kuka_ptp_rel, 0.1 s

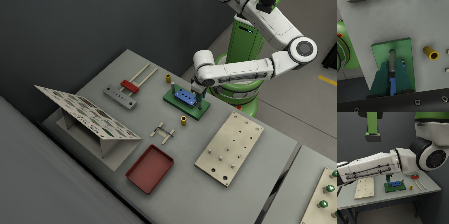R joints -84 73 107 128 -66 -88 42, 602 83 119, 0 0 -100, 100 1 0, 15. Torso joints 531. Base. Camera 1148 389 993, -39 -37 -85, -61 79 -6

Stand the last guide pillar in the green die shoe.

PTP_REL {A1 -0.17, A2 0.00, A3 0.14, A4 -0.12, A5 0.08, A6 0.15, A7 0.24}
GRIP(6.1)
